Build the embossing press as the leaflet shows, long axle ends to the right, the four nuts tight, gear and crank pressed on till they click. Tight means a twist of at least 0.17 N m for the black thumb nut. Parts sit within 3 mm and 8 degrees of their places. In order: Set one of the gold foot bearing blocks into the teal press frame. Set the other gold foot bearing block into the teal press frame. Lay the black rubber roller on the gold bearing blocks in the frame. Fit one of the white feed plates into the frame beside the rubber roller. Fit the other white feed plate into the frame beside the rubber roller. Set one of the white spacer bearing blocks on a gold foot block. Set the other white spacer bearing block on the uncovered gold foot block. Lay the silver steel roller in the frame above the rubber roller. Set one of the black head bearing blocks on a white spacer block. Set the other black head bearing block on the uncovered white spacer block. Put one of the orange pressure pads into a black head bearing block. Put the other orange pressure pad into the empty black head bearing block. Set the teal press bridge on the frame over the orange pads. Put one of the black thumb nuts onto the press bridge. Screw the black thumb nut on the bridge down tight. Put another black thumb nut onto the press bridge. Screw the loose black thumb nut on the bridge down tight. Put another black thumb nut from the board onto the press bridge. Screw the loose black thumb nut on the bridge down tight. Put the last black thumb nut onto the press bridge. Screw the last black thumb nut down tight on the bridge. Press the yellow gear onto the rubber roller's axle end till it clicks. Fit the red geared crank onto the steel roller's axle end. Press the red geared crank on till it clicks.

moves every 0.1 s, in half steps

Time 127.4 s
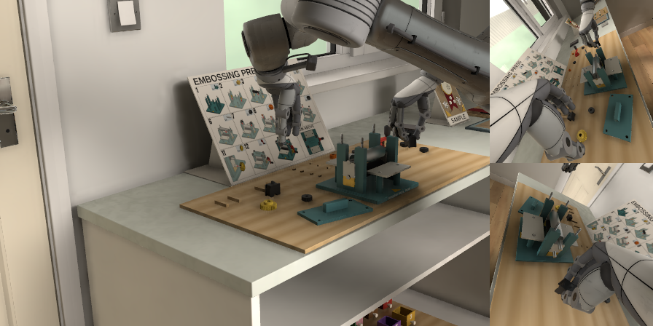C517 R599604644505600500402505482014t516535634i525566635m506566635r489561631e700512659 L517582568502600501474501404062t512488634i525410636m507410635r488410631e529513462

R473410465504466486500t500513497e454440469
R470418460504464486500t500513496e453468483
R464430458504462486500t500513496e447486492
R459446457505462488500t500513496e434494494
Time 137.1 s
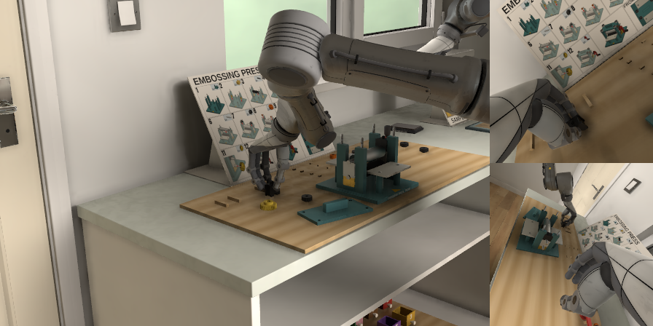C517 R614583663500600500403500474030t515528634i525573635m506574635r489574631e723515655 L510622605501600502568501427015t516464634i525433635m506433636r488438632e518533506

Lt501488496
L501486497500502500500t501488496
L501466497500504500500t501488496m500505498
L508444498497514499500t501488496e512456497
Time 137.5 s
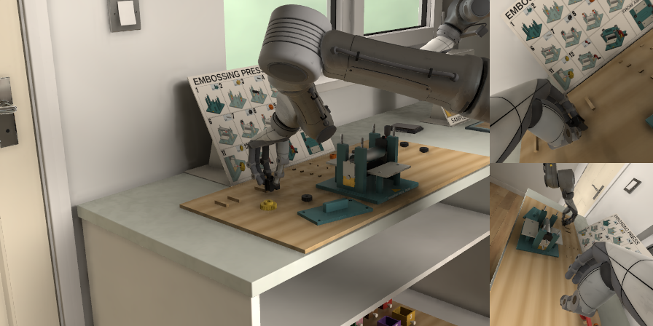C517 R614583663501600500403500474030t515528634i525573635m506574635r489574631e723515655 L510619605501600502567501426015t516464634i525433635m506433636r488438632e518531505

L518430499496526498500t501488497e518440492
L525420499496534498500t500488497e521438492
L528420500495536496500t500488497e524438493
L530426499494538497500t500488496e524442498
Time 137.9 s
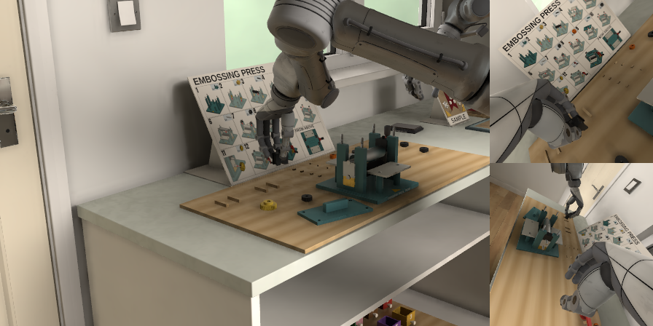C517 R615583663500600500403500474030t515528634i525573635m506574635r489574631e723515655 L515601605503600498545497411015t516464634i525433635m506433636r488438632e522518502

L532434500494538497500t500488496e524448502
L535442500494536497500t500488496
L537450499494536497500t500488496
L539456500493538500500t500488496
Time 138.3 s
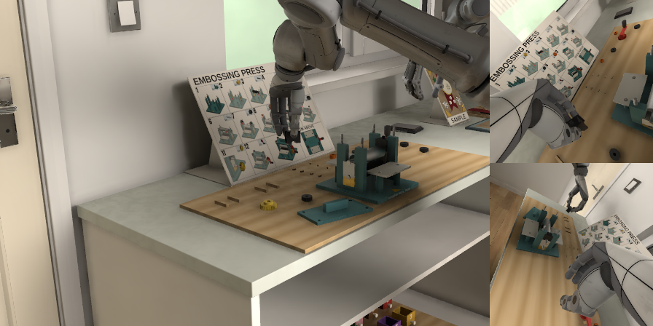C517 R615583663500600500403500474030t515528634i525573635m506574635r489574631e723515655 L522589605503600493518492402015t516464634i525433635m506433636r488438632e527508501

L541462499493538500500t500488496
L545468497492538498500t500488496
L546472496492536498500t500488497
L549476497493536500500t500488497
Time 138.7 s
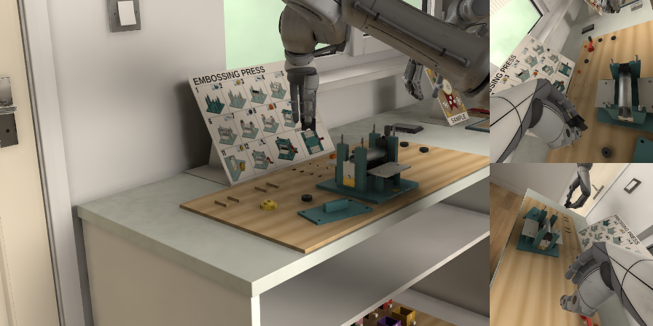C517 R614583663500600500403500474030t515528634i525573635m506574635r489574631e723515655 L532582605501599487490487401015t516464634i525433635m506433636r488438632e527507502

L551482500493538500500t500488497e501504522
L551486500493538500500t500488496e502504527
L552488498494536501500t500488496e502504527
L551492496494536501500t500488496
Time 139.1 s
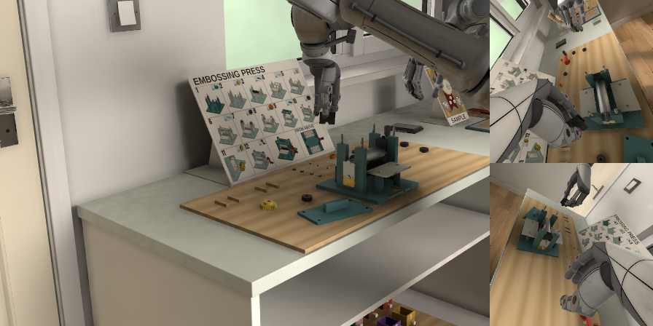C517 R615583663500600500403500474030t515528634i525573635m506574635r489574631e723515655 L543579606495598483463483409015t516464634i525433635m506433636r488438632e528507506

L553496495494538501500t500488496
L553500495494538501500t500488496
L553504495492536502500t500488496
L544518495495534503500t500488496
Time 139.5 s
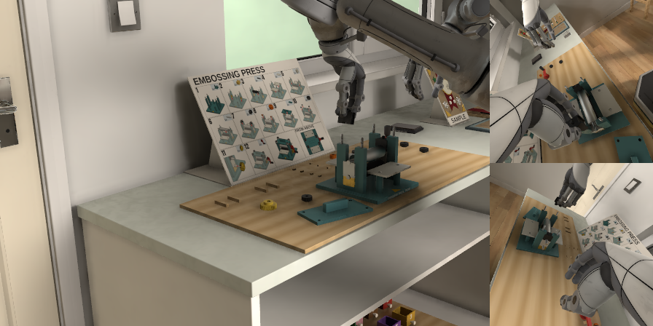C517 R615583663500600500403500474030t515528634i525573635m506574635r489574631e723515655 L553579605489598481442478422015t516464634i525433635m506433636r488438632e528509512

L530538496497532502500t499488497e499520533
L514548496497522502500t499488497
L505542497498510501500t499488497
L501528497t499488496
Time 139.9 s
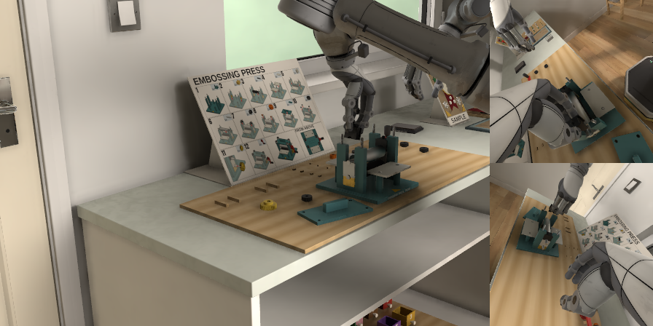C517 R615583663500600500403500474030t515528634i525573635m506574635r489574631e723515655 L557588605484597481430475433015t516464634i525433635m506433636r488438632e528513517

Lt499488496
L501500497500500500500t499488496
L501498497t499488496
Lt499488496
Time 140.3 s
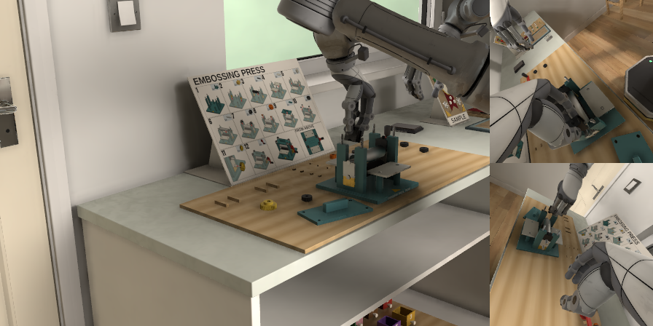C517 R615583663500600500403500474030t515528634i525573635m506574635r489574631e723515655 L557590605484597481430475433015t516464634i525433635m506433636r488438632e527514517

L500502496t499488496
L500510496499500498500t499488496
L500512493t499488496
L499508494t499488496
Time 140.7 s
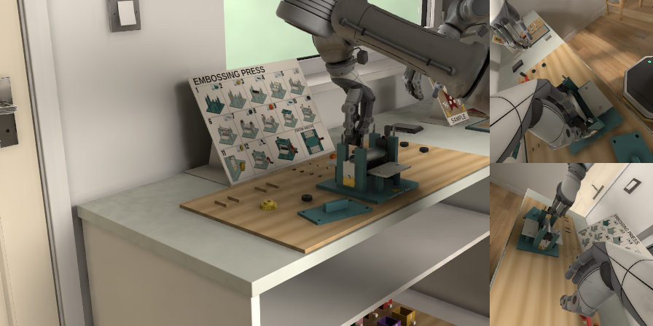C517 R615583663500600500403500474030t515528634i525573635m506574635r489574631e723515655 L557592605485597480429475434015t516464634i525433635m506433636r488438632e527515517

L498504492t499488496
L497502490t499488497
L496500493t499488497m500506498
Lt499488497
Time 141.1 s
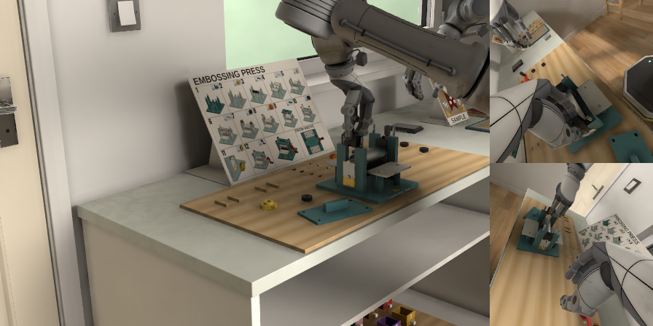C517 R615583663500600500403500474030t515528634i525573635m506574635r489574631e723515655 L556593604485597481429476434015t516464634i525433635m506434635r488438632e526515516

Lt499488496i499508497
Lt499488496
Lt499488496
L499500494501500497500t499488496m500505498
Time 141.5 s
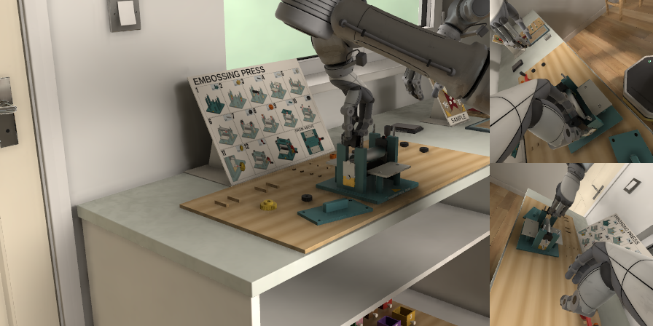C517 R615583663500600500403500474030t515528634i525573635m506574635r489574631e723515655 L556593604485597481429476434015t516464634i525434635m506434635r488438632e526515516

L496502493504500495500t499488496i499507498
L493506492510504489500t499488496
L492508491516510484500t499488496
L492512491516512484500t499488496e480534477
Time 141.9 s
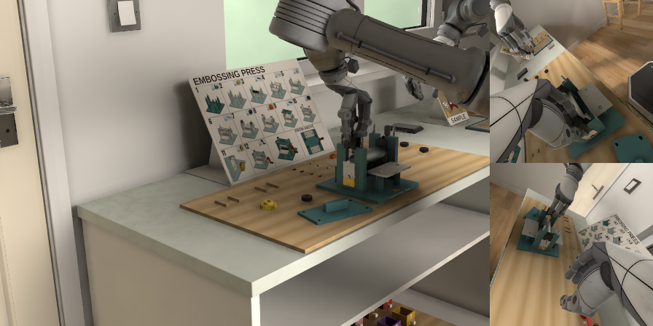C517 R615583663500600500403500474030t515528634i525573635m506574635r489574631e723515655 L555594603493599490425488435015t516464634i524433635m506434635r488438632e523520512

L495514491509510492500t498488496e488524488
L499512494504502500500t498488496e495514499
L500512496499492505500t498488496e502498503
L498510497499490505500t498488496e504492507
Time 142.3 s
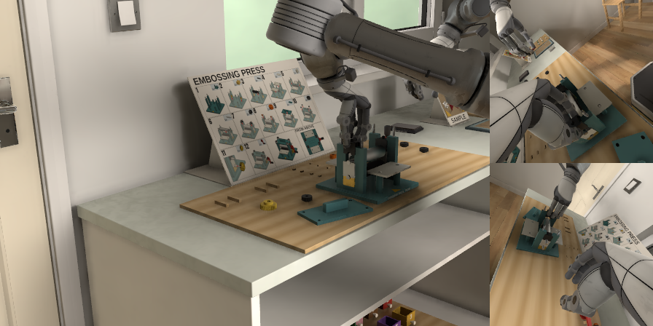C517 R615583663500600500403500474030t515528634i525573635m506574635r489574631e723515655 L555597603493599492425490434015t516464634i524433635m506434635r488438632e522522510

L497512495t498488496e501500506
L496512493503500498500t498488496
L495512491510500489500t498488496r500502499
L493510492513500486500t498488496
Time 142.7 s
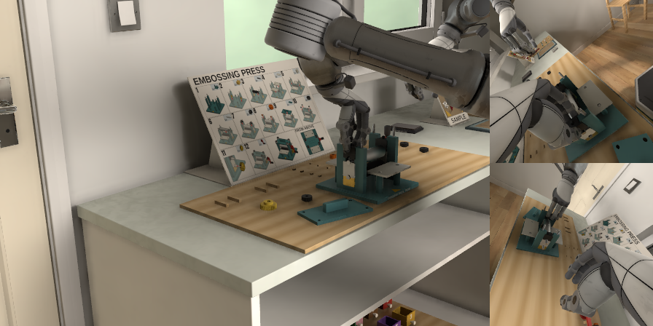C517 R615583663500600500403500474030t515528634i525573635m506574635r489574631e723515655 L555600603498600497426497433015t516464634i524433635m507434635r488438632e521524508

L496510493508500490500t498488496
L497508495504500495500t498488497
Lt497491497i499508498m500505498
Lt498490497
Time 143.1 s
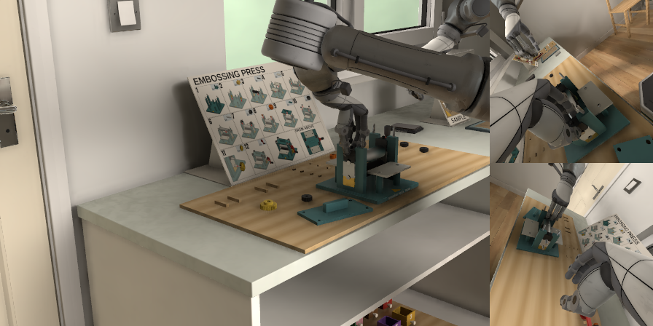C517 R615583663500600500403500474030t515528634i525573635m506574635r489574631e723515655 L555601603502600500425501433014t516464634i524433635m507434635r488438631e519527505

Lt498489497
Lt498489497
Rt500499500i500502500 Lt498488497
Rt498491502i501512502m500506501r500495498 Lt498488496
Rt496478502i501525502m500519502r500477484 Lt498488496
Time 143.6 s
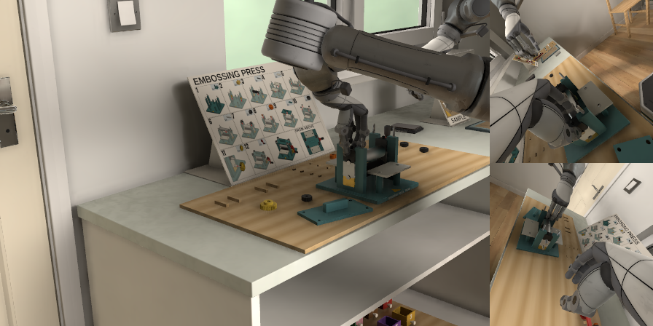C517 R615583663500600500403500474034t514526634i525577636m506575635r489573631e723515655 L555601603502600500425501433015t516464634i524433635m507434635r488438631e519527505

Rt495468500i500529501m500528502r500471464 Lt498489496
Rt496474498i500526497m500528500r500476450 Lt497489496
Rt497482497i500515497m500521498r501490461 Lt497489497
Rr501499480 Lt497489497
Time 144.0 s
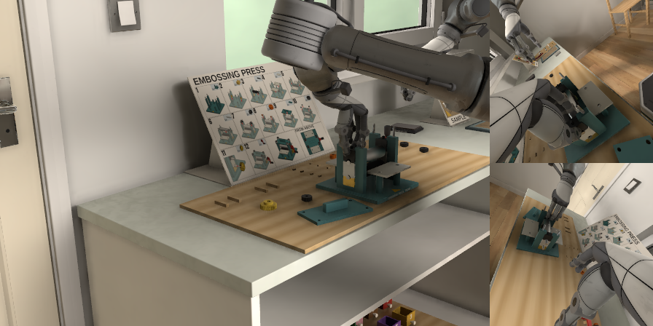C517 R615583663500600500403500474098t509494634i525608636m506607636r489542581e723515655 L555601603502600500425501433015t516464634i524433635m507434635r488438631e519527505

Rr501499493 Lt497489497
Rr500501495 Lt497488497
R491504501500504500500t501505501i500499500m500496500 Lt499494499i500504499m500503499r500501500
R474514506500508500500t501509501i500495500m500493500 Lt500500499i500501500m500501500r500501500
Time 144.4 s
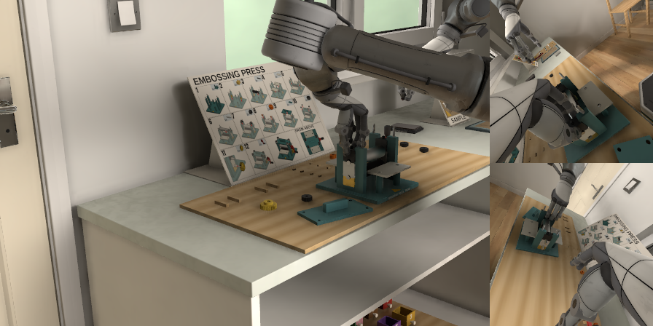C517 R614584664500600500403500475104t509491633i526610636m506611635r489543572e722515655 L555601603502600500425501433015t516464634i524433635m507434635r488438632e519527505

R453526514500512500500t502511501i500492500m500490500 Lt500501500i500499500m500499500r500499500
R435538519500516500500t502510500i500495499m500489500e425496518
R427546522500518500500t502509500m500489500e413496518 L497490495t500501500i500499500m500499500r500499500
R424550524503518501500t502509500i500496499m500489500e410502516 L498470497t500501500i500499500m500499500r500499500
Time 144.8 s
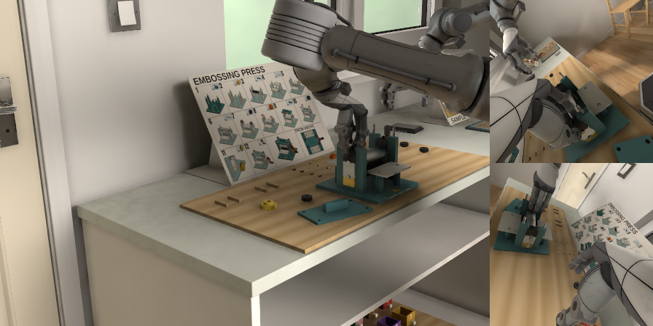C517 R601592668501600499401501486079t511504634i525601636m506598635r489543571e708514659 L554600603502600500425501433019t516466634i525430636m507431636r488435632e519527505

R422552525503520501500t502510500i500493499m500489500e406506513 L497442495499500503500t499505499i500496499m500495499r500495499
R422550525503520501500t502510500i500490500m500489500e401508509 L493418488496498505500t499506500i500495499m500494499r500490499
R421548523502520503500t502509500i500490500m500489500 L475418473498488504500i500495499
R423548522502520503500t502509500i500490500m500489500 L446442448498476501500i500498500m500499500
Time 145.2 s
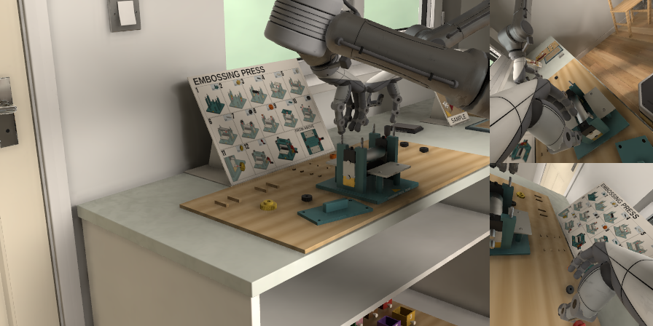C517 R584603674502600499400502501055t513516634i525591636m506584635r489543571e688516661 L552586600499600498428498431029t515471634i525426635m507425635r488427631e521520500

R420550521504520502500t501509500i500489500m500489500 L426468430501468497500i500501500e502488408
R416548523503520501500t501509500i500489500m500495500 L420488422501466497500e506494404
R424546524501520502500t500502500i500490500m500496500 L420496422502464499500e508502407
R431542522502518503500t500503500i500495500 L421498424500464500500e511508412
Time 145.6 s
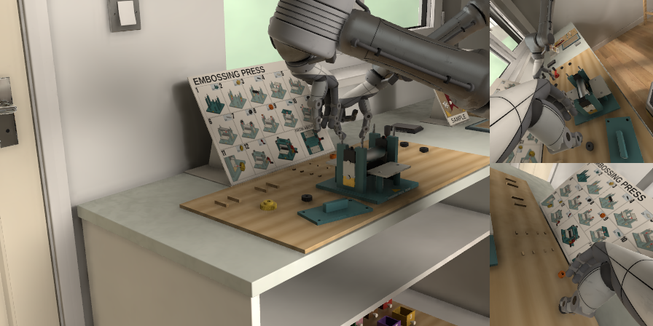C517 R568613679502600498401502514036t514525634i525579636m506575635r489543571e668522660 L537582586501600499445500416030t515472634i525426635m507426635r488425631e523518478

R446532518504514502500t500501500i500499500 L425498428500466500500e513510423
R460522512504510502500t501508498i500497499m500496499r500500498 L431500434500470500500e514510434
R476512507t500502500i500498500m501500500r500501500 L444500447500476500500
R490506503501502502500t500504499i500497499m500498499 L463500464501482502500
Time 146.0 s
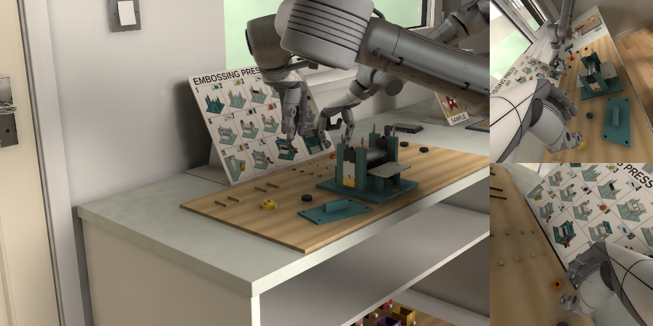C517 R557620682501600499403501523026t515530633i525573635m507572635r489543570e658527658 L519582569502600501469501405030t515472634i525426635m507426635r488425631e526520462

Rt500498501i500500501m500502500r500500501 L481500479501488502500
Ri500501500 L495498491
hold
Rt500499500 L503498501
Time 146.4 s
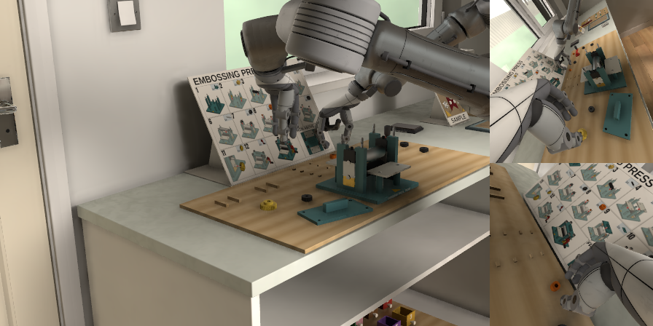C517 R557620683501600499403501523029t515528634i525574635m507574635r489544571e657528658 L516582567501600501474502403030t515472634i525426635m507426635r488425631e527521458

hold
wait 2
R504498500 L505498501
hold
R504498500
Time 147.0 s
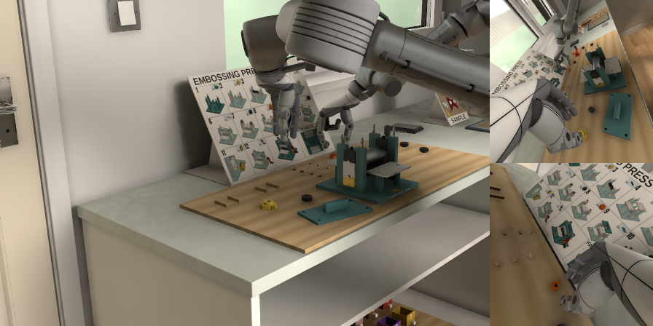C517 R557620683501600499403501523030t515528634i525574635m507574635r489543571e658528658 L516582567501600501474502403030t515472634i525426635m507426635r488425631e527521458

hold
hold
R500510484e495514503
R496520470e498528508
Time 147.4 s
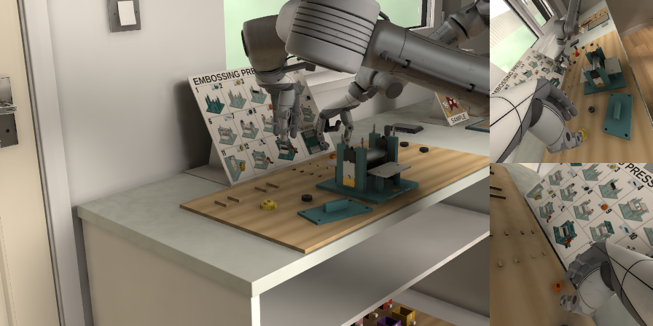C517 R556622681501600500403501523030t515528634i525574635m507574635r489543571e658528659 L516582567501600501474502403030t515472634i525426635m507426635r488425631e527521458

R497526474e498532508
R498526489499500503500e493526504
R500516496
hold
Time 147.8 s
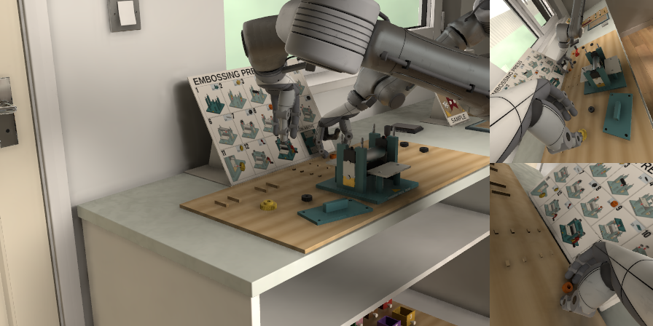C517 R555626678500600499403500523030t515528634i525574635m507574635r489543571e658533660 L516582567501600501474502403030t515472634i525426635m507426635r488425631e527521458

R503498498
Rt500501500i500499500m500499500
Rt501505500i500495500m500496500
Ri500492500
Ri500496500m500496500
Rt501503500i500495500m500496500
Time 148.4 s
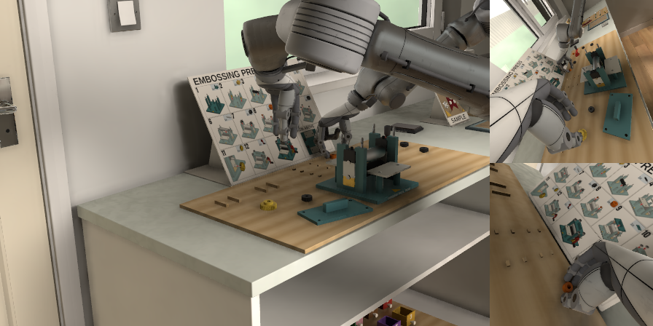C517 R555626678500600499403500523021t515532634i525568635m507570635r489543571e658533660 L516582567501600501474502403030t515472634i525426635m507426635r488425631e527521458

Rt500503500m500496500
Rt501503500m500496500
Rt500501500m500499500
Rt501509498i499495499m500496499r500500498
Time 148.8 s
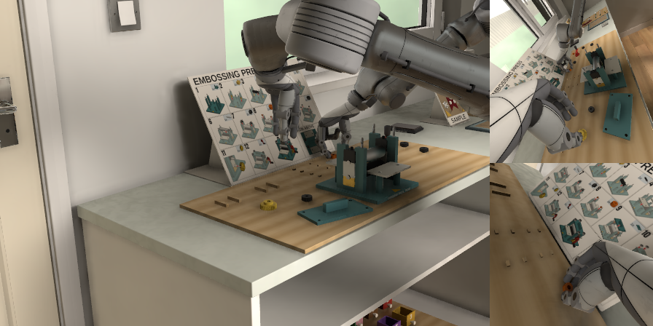C517 R555626678500600499403500523014t516535634i525565635m506565635r489543571e658533660 L516582567501600501474502403030t515472634i525426635m507426635r488425631e527521458

Rt500502500i500499500m500499500r500500501
Rt500503499i500498499r501500500
Rt500507498i500496499m500497499r500500498
Rt501510497i499495498m500496498
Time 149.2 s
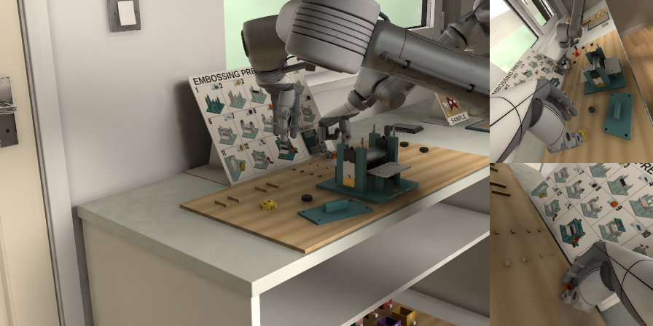C517 R555626678500600499403500523011t516537634i525564635m507565635r490543571e658533660 L516582567501600501474502403030t515472634i525426635m507426635r488425631e527521458

Rt500508498i499496499r500500497
Rt500507498i499495498r500500497
Rt500506498i499496499r500500497
Rt500506498m500497499r500500497
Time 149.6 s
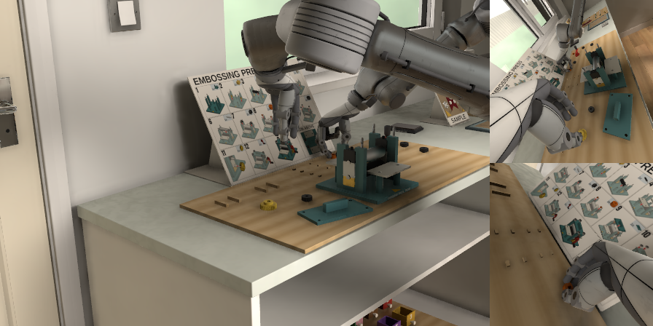C517 R555626678500600499403500523010t516538634i525563635m507564634r489544566e658533660 L516582567501600501474502403030t515472634i525426635m507426635r488425631e527521458

R503496498t500505498i500497499r500501497
R503480498t500504499m500498500r500501497
R506458494500496500500t500503500i500498500m500499500
R510434482500486500500t500504500i499498500r500501499
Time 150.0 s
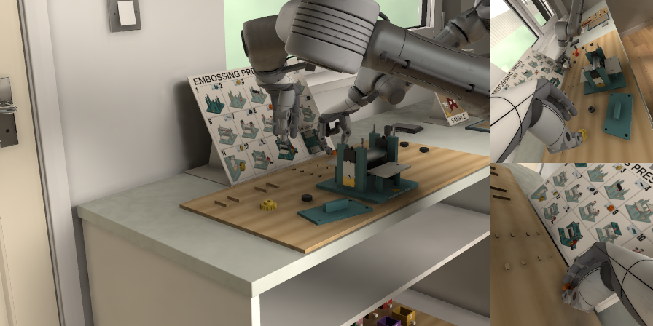C517 R556622678500600499402500522010t516537634i526563635m507564635r489545563e659530659 L516582567501600501474502403030t515472634i525426635m507426635r488425631e527521458

R514418469500478500500t500504499m500498499
R519412457500472500500t500504499r500501501
R523410452500468500500t500503499
R524416446499466498500t500503499i500498499m500498500r500499502e537480504
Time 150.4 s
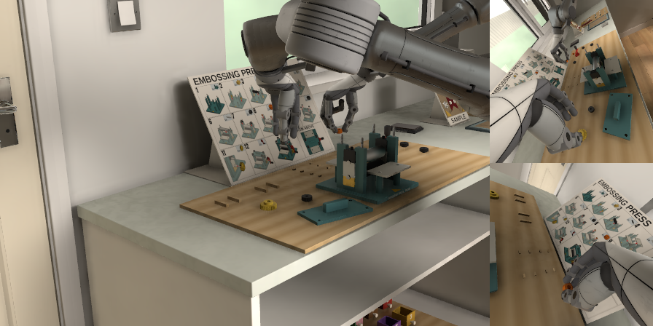C517 R559604670499600500400499502010t516537634i525563636m507564635r489546563e667521659 L516582567501600501474502403030t515472634i525426635m507426635r488425631e527521458

R527424443499464498500t500502499m500499500r500499502e530486503
R527440440499462498500t500502500r500499503e526498505
R528454437499462498500t500501500i500499500r500499503e525504506
R531466431499464498500e517506506
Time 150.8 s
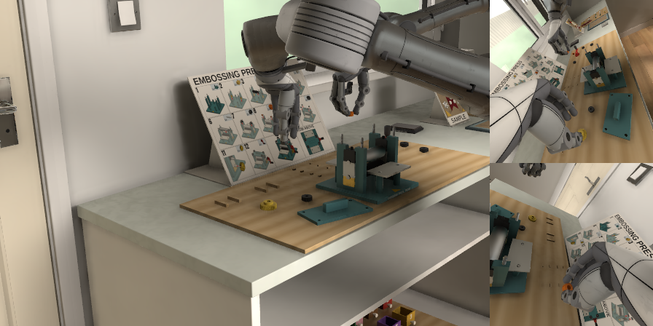C517 R564590657500600500403500475011t516536634i526563635m507564635r489544566e674518660 L516582567501600501474502403030t515472634i525426635m507426635r488425631e527521458

R534474424497464499500r500500502e515506505
R538484422497464499500e513508506
R540490421499464498500r500500502e510508506
R541498420499464498500e506510506
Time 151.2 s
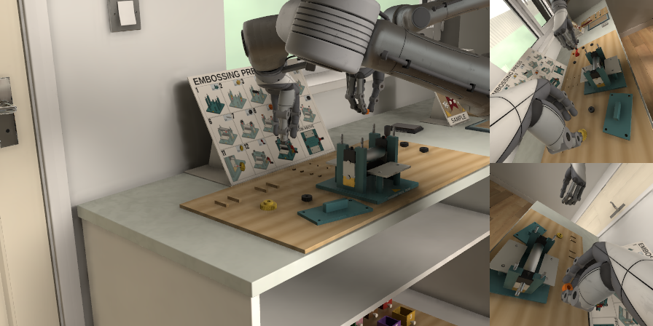C517 R572586640500600500413500450011t516536634i526563635m507564635r489544568e679518661 L516582567501600501474502403030t515472634i525426635m507426635r488425631e527521458

R540504418496464498500t500501500e501514506
R534516431496468498500e494516506
R526528453499476498500
R515536475499486498500r500500501
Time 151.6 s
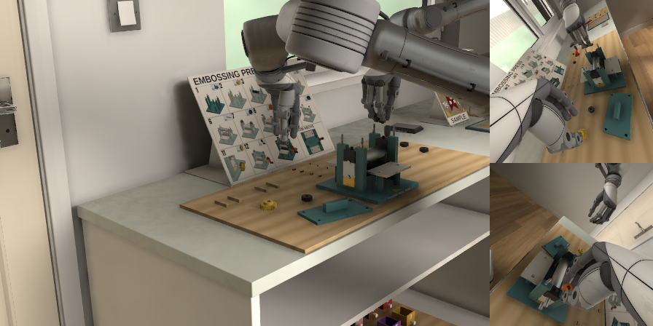C517 R579590626500600500427500432012t516535635i526563635m507564635r489544569e679520661 L516582567501600501474502403030t515472634i525426635m507426635r488425631e527521459

R507534489497494499500
R502520496m501500500
hold
hold
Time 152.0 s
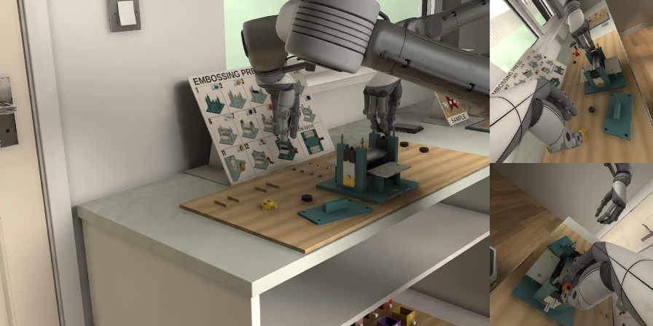C517 R579595624501600499429500430012t516535635i526563635m507564635r489544570e678523662 L516582567501600501474502403030t515472634i525426635m507426635r488425631e527521459

Rm499500500
hold
hold
R503500501
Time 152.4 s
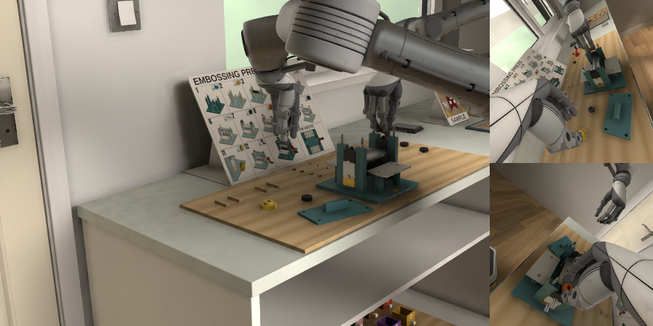C517 R579595624501600499429500430012t516536635i526563635m506564635r489544570e678523662 L516582567501600501474502403030t515472634i525426635m507426635r488425631e527521459

hold
R503498501
hold
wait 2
R499504498503500498500
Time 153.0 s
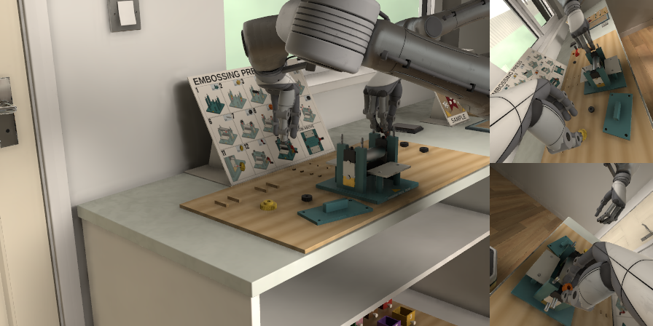C517 R579595625501600499429500430012t516536635i526563635m506564635r489544570e679523663 L516582567501600501474502403030t515472634i525426635m507426635r488425631e527521459

R496510498505500497500
R496510498
R499506498
R503504498
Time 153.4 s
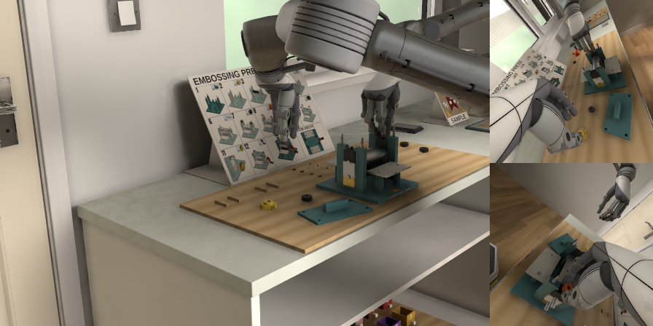C517 R578597624503600501429503430012t516536635i526563635m506564635r489544570e676523662 L516582567501600501474502403030t515472634i525426635m507426635r488425631e527521459

R503504498
R503506501
R501506502
hold
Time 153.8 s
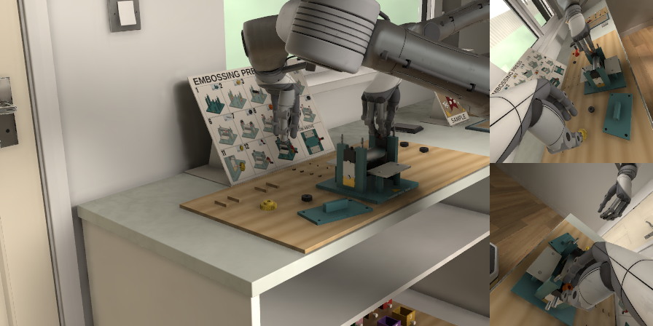C517 R578598624502600501429503430012t516536635i526563635m506564635r489544570e676523662 L516582567501600501474502403030t515472634i525426635m507426635r488425631e527521459

hold
hold
Rt500501500i499500500
Rt500501500i500499500
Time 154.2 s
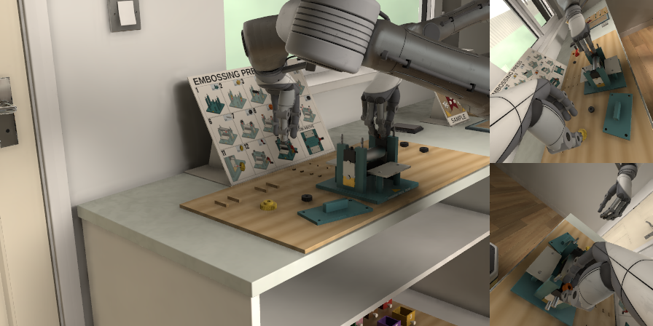C517 R578598624502600501429503430012t516536635i526563635m506564635r489544570e676523662 L516582567501600501474502403030t515472634i525426635m507426635r488425631e527521459

Rt500499500i500501500m500501500
hold
Rt500498500i500502500m500502500
Ri500502500m500502500
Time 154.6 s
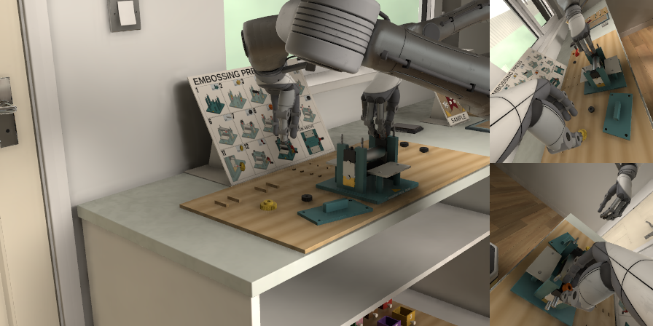C517 R578598624502600501429503430014t516534635i526564635m506565635r489544570e676523662 L516582567501600501474502403030t515472634i525426635m507426635r488425631e527521459

Rt500497500i500505500m500504500
Rm500503500
Rt500499500r500500501
hold
